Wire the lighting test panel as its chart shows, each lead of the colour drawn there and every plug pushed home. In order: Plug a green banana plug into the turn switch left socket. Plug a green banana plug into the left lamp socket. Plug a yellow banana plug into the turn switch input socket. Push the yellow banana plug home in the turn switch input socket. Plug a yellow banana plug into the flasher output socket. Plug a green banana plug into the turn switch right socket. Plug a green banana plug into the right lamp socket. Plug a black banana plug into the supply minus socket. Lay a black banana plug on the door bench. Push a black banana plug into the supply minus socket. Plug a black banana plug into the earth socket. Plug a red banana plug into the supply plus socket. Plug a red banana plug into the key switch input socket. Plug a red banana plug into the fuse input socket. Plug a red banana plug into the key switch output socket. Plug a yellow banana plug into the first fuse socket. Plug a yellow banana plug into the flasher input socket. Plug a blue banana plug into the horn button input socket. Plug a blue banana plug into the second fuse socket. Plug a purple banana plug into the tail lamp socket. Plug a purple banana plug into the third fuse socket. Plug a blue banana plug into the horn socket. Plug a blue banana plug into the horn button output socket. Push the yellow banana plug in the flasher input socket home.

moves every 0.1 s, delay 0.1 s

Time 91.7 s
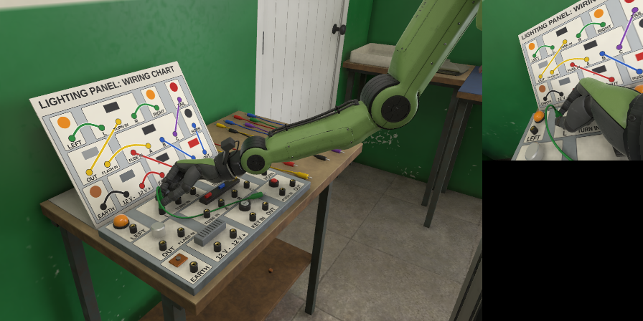C528 R457614420436557448435498576000t516537624i516557626m507545563r490543556e572561424

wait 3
R501506500
R501504500
R501503500
R501501499
R501500499
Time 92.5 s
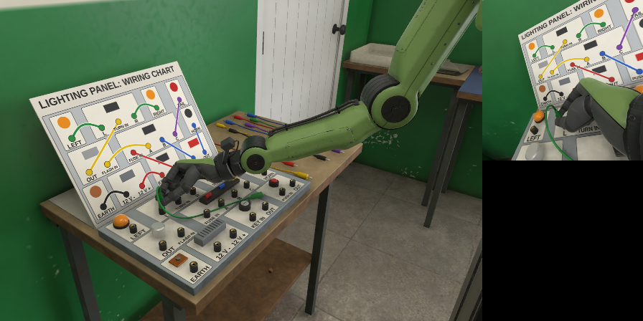C528 R457614420437557448435499576000t516537624i516557626m507545563r490543556e573561424

R501500500
R501499500
hold
hold
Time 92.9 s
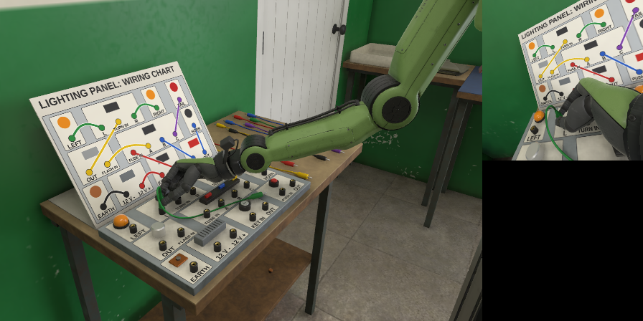C528 R457614420437558448435499576000t515537624i516557626m507545563r490543556e573562424

hold
hold
hold
hold
